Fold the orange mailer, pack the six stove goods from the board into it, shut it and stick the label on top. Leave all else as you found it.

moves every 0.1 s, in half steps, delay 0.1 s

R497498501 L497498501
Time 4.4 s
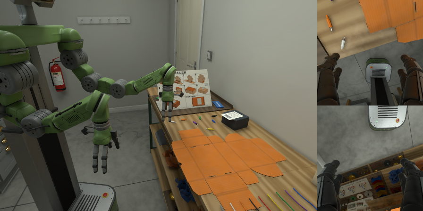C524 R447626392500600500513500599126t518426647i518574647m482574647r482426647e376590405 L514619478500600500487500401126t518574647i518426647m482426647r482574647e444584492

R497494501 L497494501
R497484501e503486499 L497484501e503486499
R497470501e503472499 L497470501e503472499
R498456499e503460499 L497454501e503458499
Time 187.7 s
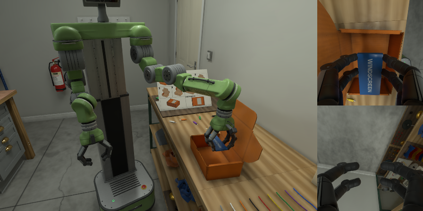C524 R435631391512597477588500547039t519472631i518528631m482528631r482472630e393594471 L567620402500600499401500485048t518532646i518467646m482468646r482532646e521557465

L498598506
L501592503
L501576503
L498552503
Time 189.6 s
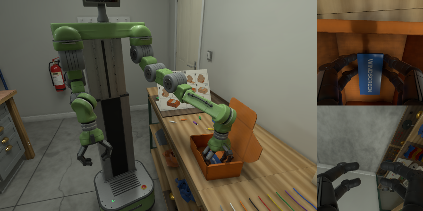C524 R435631391512597477588500547039t519472631i518528631m482528631r482472630e393594471 L567646403500600500401500485058t518537647i518463646m482464646r482537646e522566463

Lt500502500i500493500m500492500r500508500
L498498503i500495500m500494500
L498486503m500496501r500503501
L498468503i500498501r500500501
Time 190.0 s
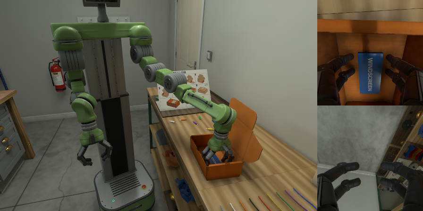C524 R435631391512597477588500547039t519472631i518528631m482528631r482472630e393594471 L567646403500600500401500485069t518541647i518456646m482456646r482545646e522566463

Re501498498 L495434508i500502500m500502500r500497500e490522512
L489404514498500499500i500504500m500504500r500496500
L485386519493494496500m500504500
L484380521487488494500r500498500
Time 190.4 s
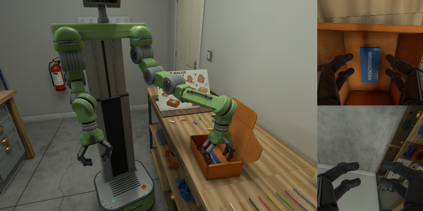C524 R435631391512597477588500547039t519472631i518528631m482528631r482472630e393593471 L567631404501600498401501485068t518541647i518457646m482457647r482543647e519569468

L481384526479480489500
Re502498497 L476388527469472485500m500501500e456522557
Re501496498 L467394526464466482500e451534559
L463404521463466483500
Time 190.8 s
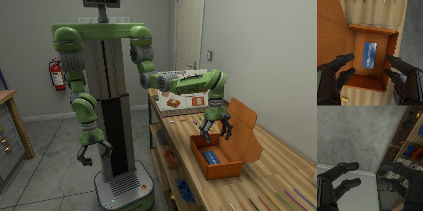C524 R435631391512597477588500547039t519472631i518528631m482528631r482472630e393593471 L563607409512597480405506469066t518541647i518458646m482458647r482541647e510573480

L475438513476478489500
L489476502
L498498499
hold
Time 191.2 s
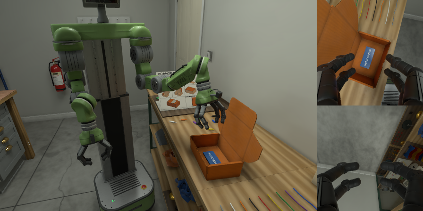C524 R435631391512597477588500547039t519472631i518528631m482528631r482472630e393593471 L559597410522592469411506456066t518541647i518458646m482459647r482541647e505575484

hold
R498490503e501498498 L498488503e501490498
R498476503e502488497 L498476503e501480498
R498464503e503476495 L498464503e502470497
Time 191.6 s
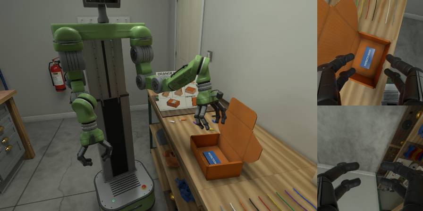C524 R435630391512597477588500547039t519472631i518528631m482528631r482472630e393592471 L559596410522593469411506456066t518541647i518458646m482459647r482541647e505573484

R499466502e502472497 L499466502e502470497
R500472500e501472498 L498468499e499470497
R500472500e501472498 L497470501e499470497
R499472502e501472498 L499470502e498472499
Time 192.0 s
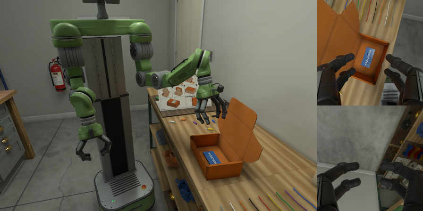C524 R435623391512597477588500547039t519472631i518528631m482528631r482472630e393586471 L559589410522593469411506456066t518541647i518458646m482459647r482541647e506566484

R498472503e500472500 L498472503e501474498
R498472503e501472498 L499472502e501474498
R499472502e501474498 L499472502e499472497
R499472502e501474498 L499472502e499472497
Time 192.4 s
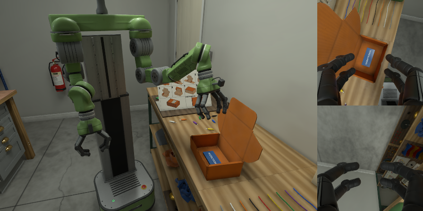C524 R435618391512597477588500547039t519472631i518528631m482528631r482472630e393580471 L559583410522593469411506456066t518541647i518458646m482459647r482541647e506561484

R497472501e501472498 L499470502e499472497
R497470501e501472498 L499470502e499472497
R499472502e501472498 L498470503e498472499
R499470502e501472498 L498470503e498472499
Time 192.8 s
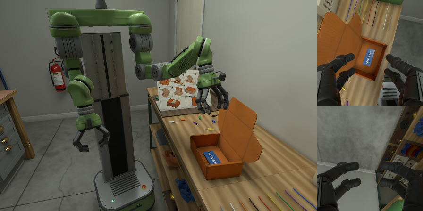C524 R435612391512597477588500547039t519472631i518528631m482528631r482472630e393574471 L559577410522593469411506456066t518541647i518458646m482459647r482541647e506555484

R499472502e501472498 L499470502e499472497
R499470502e501474498 L499472502e499472497
R499472502e501474498 L499474502e499474497
R499472502e501474498 L497472501e499474497
